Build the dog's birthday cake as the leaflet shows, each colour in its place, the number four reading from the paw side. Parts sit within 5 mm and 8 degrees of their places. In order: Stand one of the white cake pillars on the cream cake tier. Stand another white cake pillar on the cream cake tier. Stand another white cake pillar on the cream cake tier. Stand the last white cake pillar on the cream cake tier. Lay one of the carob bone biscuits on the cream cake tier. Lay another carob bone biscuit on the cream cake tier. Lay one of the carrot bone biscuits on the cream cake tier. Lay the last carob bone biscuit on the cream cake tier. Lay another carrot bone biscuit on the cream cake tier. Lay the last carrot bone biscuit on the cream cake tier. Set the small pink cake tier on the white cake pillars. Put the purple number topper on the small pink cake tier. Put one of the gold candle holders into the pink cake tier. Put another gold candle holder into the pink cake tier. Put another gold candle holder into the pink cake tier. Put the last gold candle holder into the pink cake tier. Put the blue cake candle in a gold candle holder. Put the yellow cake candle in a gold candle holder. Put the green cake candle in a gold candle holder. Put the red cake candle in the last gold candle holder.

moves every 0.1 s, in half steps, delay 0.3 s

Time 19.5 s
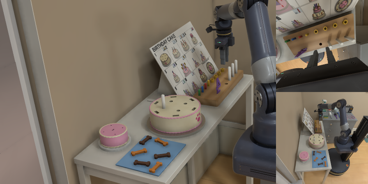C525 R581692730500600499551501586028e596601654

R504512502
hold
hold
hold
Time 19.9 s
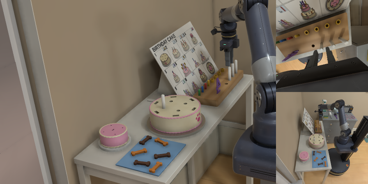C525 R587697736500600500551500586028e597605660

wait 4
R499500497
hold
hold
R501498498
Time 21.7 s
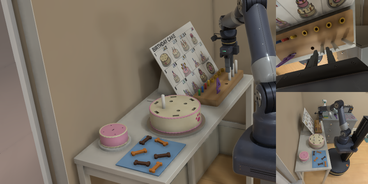C525 R587705736500600500551500586028e597606662

R500500500
hold
hold
R501476498
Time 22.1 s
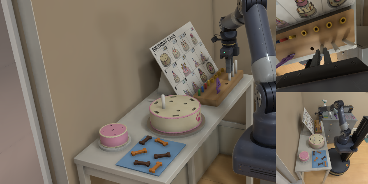C525 R587707736500600500550500587013e597606662

R499454497
R490446488
R477448475
R455454455
R437460439
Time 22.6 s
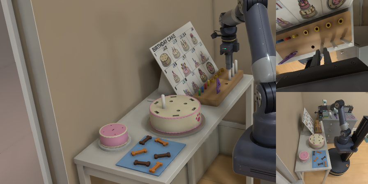C525 R587700735500600500550500587013e597605661

R428468430
R426474425
R423478425
R422480424
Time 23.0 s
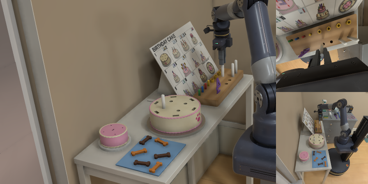C525 R576691725500600500550499587013e595600651

R423484425
R424486428
R423486427
R421488426499502502500
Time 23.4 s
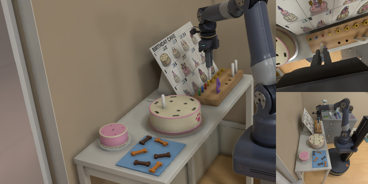C525 R559686709501600501550499587013e591595639

R422490424
R423492425
R423494425
R424498428
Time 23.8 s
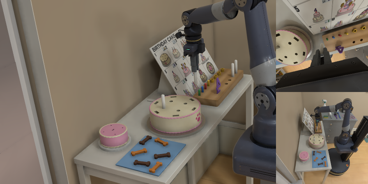C525 R541684693501600500551499586013e589593631

R424502428
R431506433
R449510450
R468514470
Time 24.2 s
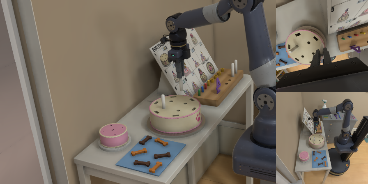C525 R524683677500600501551499586013e585593626

R484514487497500501500
R497510496
R502506501
hold
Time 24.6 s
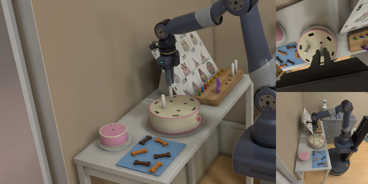C525 R514686667500600500551500586013e580594625

hold
R503498499
hold
hold
hold
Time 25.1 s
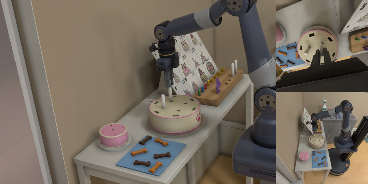C525 R514687667500600499551500586013e579594626

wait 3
R502500501
hold
hold
R502498501
hold
R502500501
R502504501
R502506501502500501500
R502508501
R501510498
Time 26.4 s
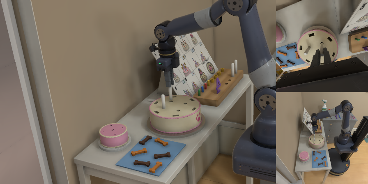C525 R514687667500600499551500586013e579594626

R502516501
R502520501
R502526501
R502526501
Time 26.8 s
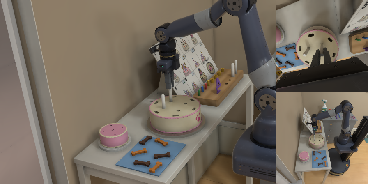C525 R514689667500600500551500586013e579594626

R502520501
R502514501
hold
hold
